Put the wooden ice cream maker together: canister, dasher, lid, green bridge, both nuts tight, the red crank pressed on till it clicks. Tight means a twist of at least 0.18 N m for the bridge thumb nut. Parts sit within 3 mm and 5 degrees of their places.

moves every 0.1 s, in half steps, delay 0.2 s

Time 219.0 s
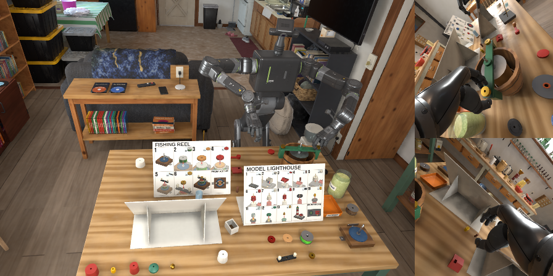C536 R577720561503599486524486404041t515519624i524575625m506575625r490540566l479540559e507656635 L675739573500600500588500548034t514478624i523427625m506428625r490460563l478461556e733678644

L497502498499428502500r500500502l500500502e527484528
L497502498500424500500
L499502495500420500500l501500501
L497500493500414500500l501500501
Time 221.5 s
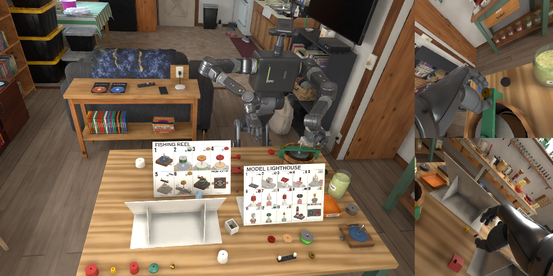C536 R577720561503599486524486404041t515519624i524575625m506575625r490540566l479540559e507656635 L674739573501600501412502453028t515476624i524432625m507432625r490460566l479461559e686678623

L496502491500502500500t500497500i500505500m500505500
L496504491500504500500t500497500i500506500m499500500
L498504492500514500500t500498499i500501499m499502499
L497504493500528500500t500494498i499503498m500504498r500500498l500500499
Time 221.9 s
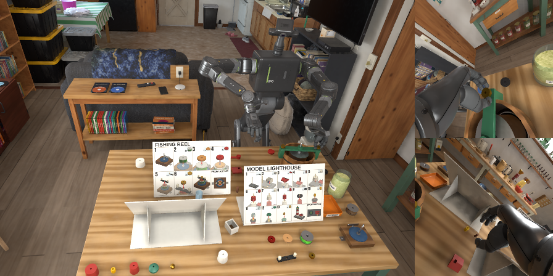C536 R577720561503599486524486404041t515519624i524575625m506575625r490540566l479540559e507656635 L675739573501600501411502455021t515473624i524437626m507436626r490460566l479461559e687677623

L497502493500558500500t500492498i499503498m500505498r500500497l500500497
L499502495500590500500t500494499e600462521
L499502497500614500500r500500497l501500497
L499502497501622498500t500493498i499504499r500500497
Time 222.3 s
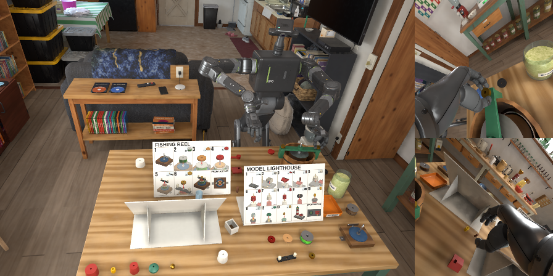C536 R577721561503599486524486404041t515519624i524575625m506575625r490540566l479540559e507656635 L675739572501600500402501479019t516471624i524438625m506436625r490460564l479461557e691676624

L498504499503624499500t499491498m500504499l501499498e620460545
L498504499503624499500t498490497r500500497l500500498
L498502499502624501500m500505498l500500498e621464566
L501502498500624500500r500499497l500500498
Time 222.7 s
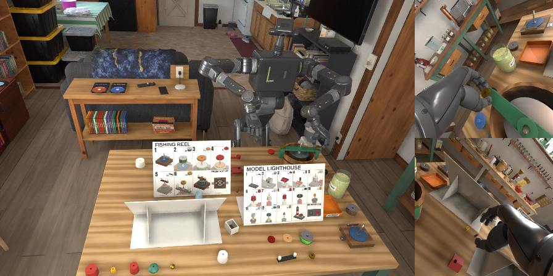C536 R577721561503599486524486404041t515519624i524575625m506575625r490540566l479540559e507655635 L675739572502600499417502555019t517472624i523438625m506437625r490460561l479460555e708669628

L501504498500622500500i500504499l500499498e609480578
L501504498500620500500t497491498r500499498
L501504498500608500500e570480561
L502504497502588501500t497492498i499505499r500499499l500499499e550468549
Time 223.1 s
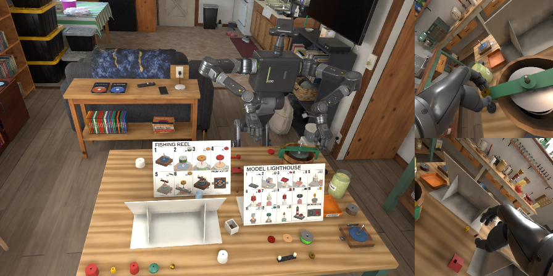C536 R577720561503599486524486404041t515519624i524575625m506575625r490540566l479540559e507656635 L674739573501600499483502598018t517471624i524438625m506437625r490459558l479460552e725665638

L502504497502572501500
L503504495502564501500
L503502495500562500500r499499499
L504504493500558500500e533534527
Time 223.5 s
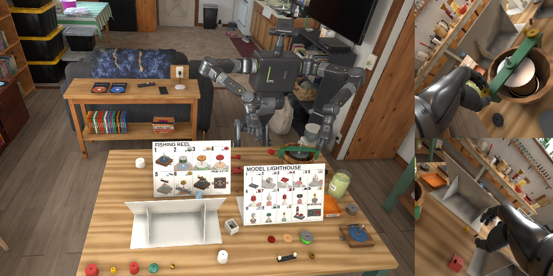C536 R577721561503599486524486404041t515519624i524575625m506575625r490540566l479540559e507656635 L674739573500600499539501592018t515470624i524438625m506436625r490458557l478458551e732661644

Re503494499 L504504493500558500500e535564528
L504504493502566501500e529588525
L504504493502576501500e514592515
L504502493502584501500e495588504
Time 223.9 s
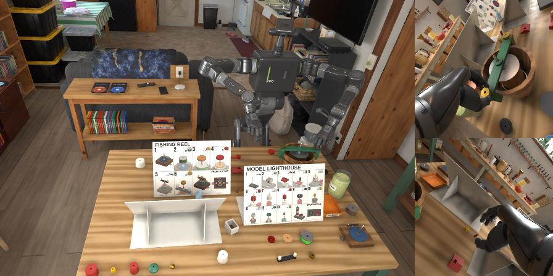C536 R577720561503599486524486404041t515519624i524575625m506575625r490540566l479540559e507656635 L674739573500600498572502569018t515471624i524438625m506436625r490457556l478458551e734666645

L504504493503596499500
L502504492503608499500
L502504492502612501500
L501504491502610501500
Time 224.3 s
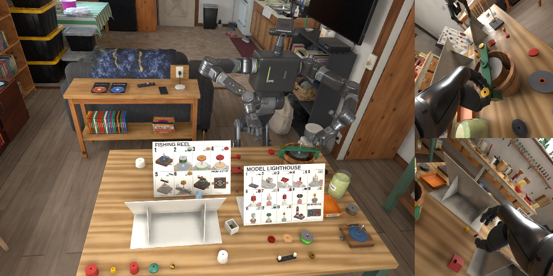C536 R577720561503599486524486404041t515519624i524575625m506575625r490540566l479540559e507656635 L675739573499600499598501519018t515470624i524438625m506436625r490457556l478458551e730682642

L502504489502588501500
L500504488503562499500e438482467
L500504488503532499500
L500502488501514498500
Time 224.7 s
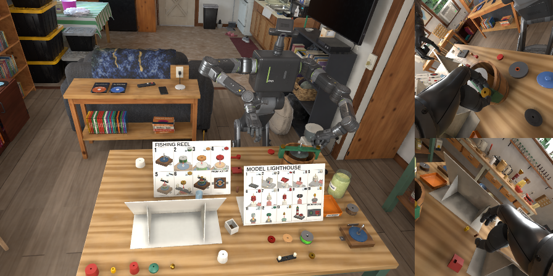C536 R577721561503599486524486404041t515519624i524575625m506575625r490540566l479540559e507656635 L675739573498600499590502455018t515470624i524438625m506436625r490457556l478458551e709684630

hold
hold
L500504488
Lt499496499i499503499m500504499
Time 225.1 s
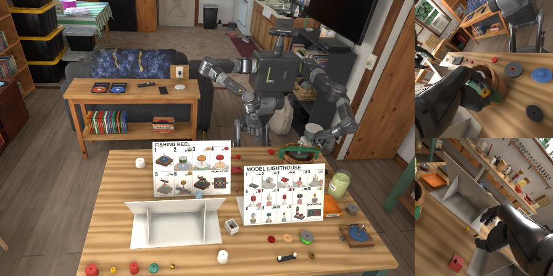C536 R577720561503599486524486404041t515519624i524575625m506575625r490540566l479540559e507656635 L675739573498600500584501446018t515470624i524438625m506436625r490457556l478458551e702682627

Lt500499500i500501500m500501500
L499504490503488499500t500501500i500499500m500499500
L501504491503470499500t500502500i500498500m500498500
L500504493502446501500t500502500i500498500m500498500
L500504496500420500500t500503500i500498500m500498500
L499504497500398500500t500504500i500494499m500496499r500502502l500501501e645496585
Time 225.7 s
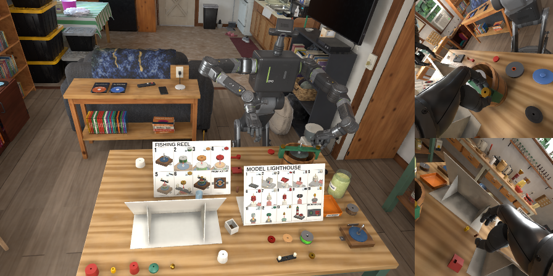C536 R577720561503599486524486404041t515519624i524575625m506575625r490540566l479540559e507656635 L675739573499600500588501453022t516472624i524436626m506434626r490457556l478458551e705682628

L499502497500384500500i499493499r501503504l501502505
L497500498499388502500r500501506l500501504e613470584
L494502499500400504500i500499500r500500504l500501503e583460567
L493504496501412503500r500500503l500500502
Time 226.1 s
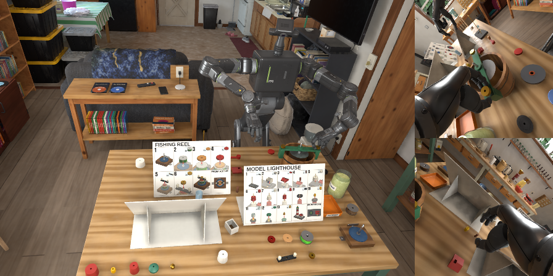C536 R577720561503599486524486404041t515519624i524575625m506575625r490540566l479540559e507655635 L676739572500600499599500511031t515476624i524430625m506430625r490459558l478460552e726682639

L496504495499420502500t500501500r500500502
L498504496500426500500r500500502l501500502
L497504498499430502500r500500502e529474529
L497502498502426501500r500500502l500500502
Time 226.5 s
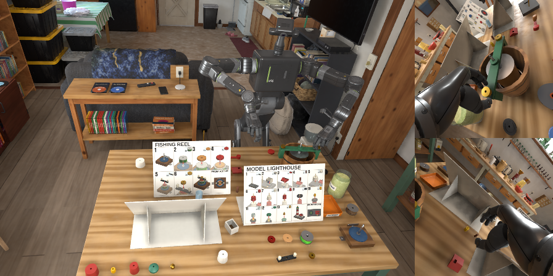C536 R577720561503599486524486404041t515519624i524575625m506575625r490540566l479540559e507655635 L675739573500600499575501566032t515476624i524428625m506429625r490460563l478460556e735674646

L498504496500424500500r500500502l500500502
L497498493500420500500
L498502492500408500500
L498502492500394500500
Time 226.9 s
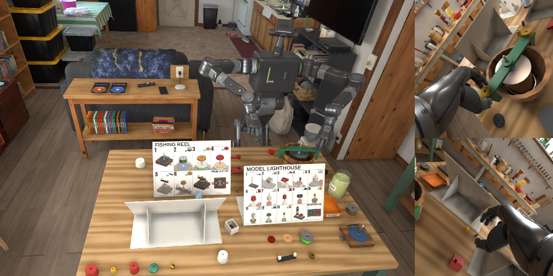C536 R577720561503599486524486404041t515519624i524575625m506575625r490540566l479540559e507656635 L675739573500600499536501593033t515477624i524429625m506429625r490460565l478460559e735671646

L498502492498382499500
L497504493499380497500
L499504495501380498500e432512454
L498504496501380498500
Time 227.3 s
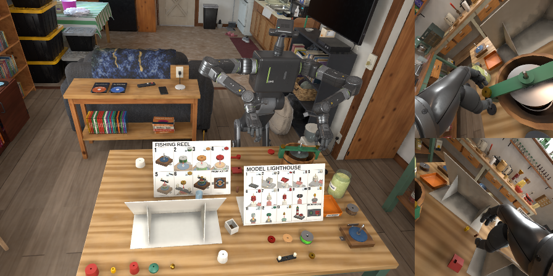C536 R577720561503599486524486404041t515519624i524575625m506575625r490540566l479540559e507656635 L675739573500600499472501596033t515477624i524429625m506429625r490460566l478460559e728674640

L498504496501380498500
L497508498503380499500e425500466
L498506496503380499500e424476471
L500502493503382499500e427474474
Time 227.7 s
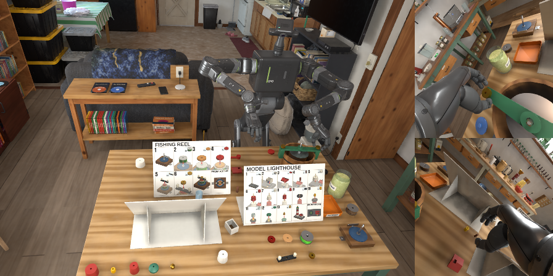C536 R577720561503599486524486404041t515519624i524575625m506575625r490540566l479540559e507656635 L675739572501600498412502548033t515477624i524429625m506429625r490460566l478460559e711678630

L497502493503396499500e439488482
L496504491501416498500
L496502491501448498500
L498504492500476500500
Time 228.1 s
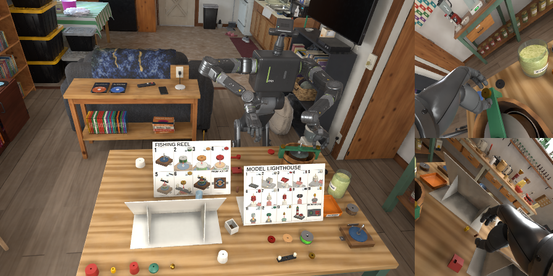C536 R577721561503599486524486404041t515519624i524575625m506575625r490540566l479540559e507656635 L675739572501600501403501475033t515477624i524429625m506429625r490460566l478460559e692676624

hold
hold
hold
Lt500497500i500503500m500504500
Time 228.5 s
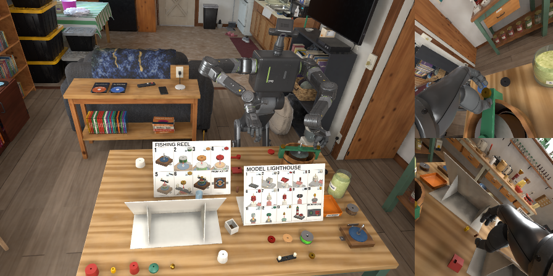C536 R577720561503599486524486404041t515519624i524575625m506575625r490540566l479540559e507655635 L675739572501600501412501453033t515477624i524429625m506429625r490460566l478460559e686678623

L498504492500502500500
L497504493500504500500t500497500i500503500m500504500
Lt500497500i500504500m500504500
Lm500504500
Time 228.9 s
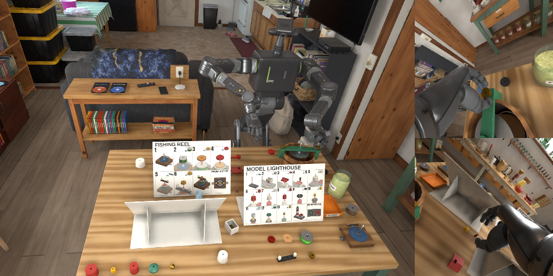C536 R577720561503599486524486404041t515519624i524575625m506575625r490540566l479540559e507655635 L675739572501600500411501454028t515475624i524431625m506432625r490460566l478460559e686677623

L498504492501504498500t500497500i500504500m500504500
L497504493503518499500t500500501i500504500m500502500
L497504493503536499500t500502500m500499500
L499504495500568500500t499500500i500499500m500501500e585470514
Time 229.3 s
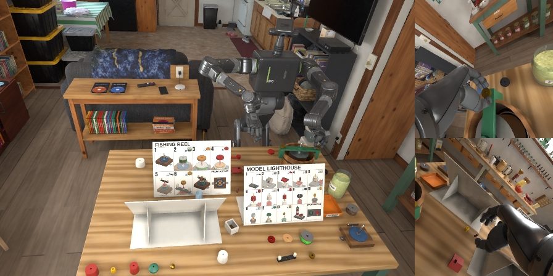C536 R577720561503599486524486404041t515519624i524575625m506575625r490540566l479540559e507655635 L675739572502600501410502456022t515473624i524436625m506436625r490460566l478460559e687677623

L499504495500598500500t500495499i499501500m500503499r500500499
L499504497500616500500t500490498i499503499m500505498r500500497l500500498e619454532
L498504499502622501500t501488497i499505499m500506498l501500497
L500502500500624500500t499489497r500500497e622454550
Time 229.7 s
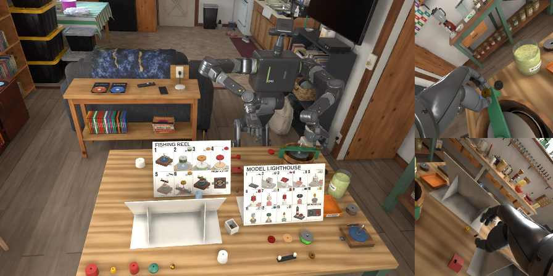C536 R577721561503599486524486404041t515519624i524575625m506575625r490540566l479540559e507655635 L675739572502600500400502503021t516473624i524436625m506437625r490460566l478460559e696674625

L501502498500624500500t499489497r500500497l501499498
L501502498500626500500t498489497r500500497l500500498e618470567
L501504498501626498500r500500497l500500498
L501502498500624500500r500500497l500500498e603482577
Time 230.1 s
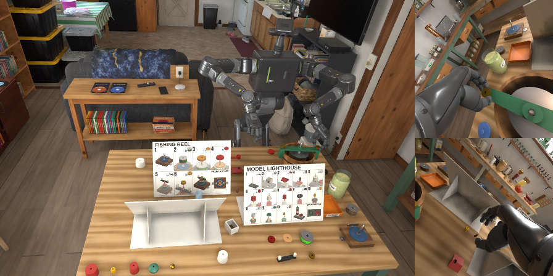C536 R577720561503599486524486404041t515519624i524575625m506575625r490540566l479540559e507655635 L674739573501600499434502575019t517472624i523437625m506437625r490460562l479460556e714667631

L501504498500620500500
L501504498502602501500t497490498r500499498l500499498e562476556
L502504497502582501500e541472541
L502504497502568501500t498492498i499507498m499508497r500499498l500499498
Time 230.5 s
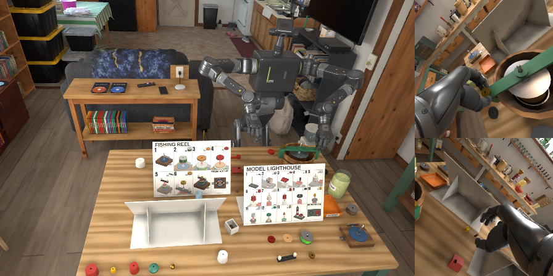C536 R577721561503599486524486404041t515519624i524575625m506575625r490540566l479540559e507656635 L674739573501600498508502600019t517470624i524436625m507436626r490460559l479460553e729664641

L503504495500564500500
L503504495500560500500
L504504493500558500500i499506498m500508497r499499499e535542528
L501504494502560501500e535572528
